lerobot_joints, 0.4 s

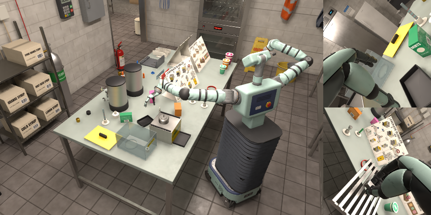R joints 51 117 -18 116 161 -79 -10, 376 -308 357, 7 -5 -100, 50 86 0, 6, tips 13 29 106, 16 47 105, 4 47 105. L joints 65 88 -70 68 90 -122 145, 415 710 162, -23 28 -93, 28 -90 -34, 81, tips 13 10 103, 18 -89 104, 3 -90 105. Torso joints 232. Base. Camera -1017 1227 1314, 72 -31 -61, -40 -92 0
{"right_j1.pos": 51.0, "right_j2.pos": 116.6, "right_j3.pos": -18.3, "right_j4.pos": 115.8, "right_j5.pos": 160.9, "right_j6.pos": -79.3, "right_j7.pos": -10.0, "right_grip.pos": 7, "right_thumb_x.pos": 13.0, "right_thumb_y.pos": 28.6, "right_thumb_z.pos": 105.9, "right_index_x.pos": 16.3, "right_index_y.pos": 47.1, "right_index_z.pos": 105.0, "right_middle_x.pos": 4.2, "right_middle_y.pos": 47.0, "right_middle_z.pos": 105.3, "left_j1.pos": 65.0, "left_j2.pos": 87.7, "left_j3.pos": -70.3, "left_j4.pos": 67.8, "left_j5.pos": 90.2, "left_j6.pos": -121.6, "left_j7.pos": 144.5, "left_grip.pos": 100, "left_thumb_x.pos": 12.7, "left_thumb_y.pos": 10.4, "left_thumb_z.pos": 103.3, "left_index_x.pos": 17.8, "left_index_y.pos": -89.1, "left_index_z.pos": 104.2, "left_middle_x.pos": 3.5, "left_middle_y.pos": -89.6, "left_middle_z.pos": 105.2, "t1.pos": 231.6, "forward.pos": 0.0, "left.pos": 0.0, "turn_left.pos": 0.0}

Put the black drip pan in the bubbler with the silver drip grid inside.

{"right_j1.pos": 51.0, "right_j2.pos": 116.6, "right_j3.pos": -18.2, "right_j4.pos": 115.7, "right_j5.pos": 160.9, "right_j6.pos": -79.4, "right_j7.pos": -9.8, "right_grip.pos": 0, "right_thumb_x.pos": 15.0, "right_thumb_y.pos": 60.0, "right_thumb_z.pos": 91.9, "right_index_x.pos": 16.9, "right_index_y.pos": 29.8, "right_index_z.pos": 96.4, "right_middle_x.pos": 4.2, "right_middle_y.pos": 36.0, "right_middle_z.pos": 99.8, "left_j1.pos": 62.7, "left_j2.pos": 86.0, "left_j3.pos": -70.8, "left_j4.pos": 67.1, "left_j5.pos": 88.6, "left_j6.pos": -118.8, "left_j7.pos": 145.5, "left_grip.pos": 80, "left_thumb_x.pos": 12.8, "left_thumb_y.pos": -1.4, "left_thumb_z.pos": 104.5, "left_index_x.pos": 17.8, "left_index_y.pos": -75.9, "left_index_z.pos": 105.6, "left_middle_x.pos": 3.5, "left_middle_y.pos": -76.8, "left_middle_z.pos": 105.2, "t1.pos": 231.6, "forward.pos": 0.2, "left.pos": 0.0, "turn_left.pos": 0.0}
